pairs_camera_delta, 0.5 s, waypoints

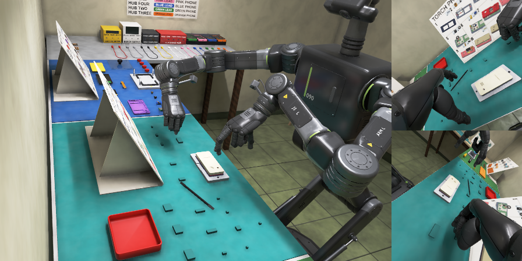R -75 3 1199, -12 87 48, 38 49 -79, 0, tips 21 44 80, 18 47 124, 6 44 75, -10 40 66, -23 38 60. L 119 53 993, -12 88 47, 92 -9 39, 96, tips 15 10 123, 24 -104 125, 6 -104 125, -10 -40 66, -21 -39 60. Base. Camera 634, 12 -88 -47

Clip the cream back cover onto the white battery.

R: position x=+0 y=+0 z=+0 thumb thumb_x=+0 thumb_y=+1 thumb_z=+0 index index_x=+0 index_y=+1 index_z=+0 middle middle_x=+0 middle_y=+0 middle_z=+0 ring ring_x=+0 ring_y=+0 ring_z=+0 little little_x=+0 little_y=+0 little_z=+0 | L: position x=+50 y=+11 z=-68 rotation rx=-0.7 ry=+0.3 rz=+0.3 thumb thumb_x=+0 thumb_y=+0 thumb_z=+0 index index_x=+0 index_y=-1 index_z=+0 middle middle_x=+0 middle_y=+0 middle_z=+0 ring ring_x=+0 ring_y=+1 ring_z=-1 little little_x=+0 little_y=+0 little_z=-1 | base forward=+0 left=+0 turn_left=+0.0
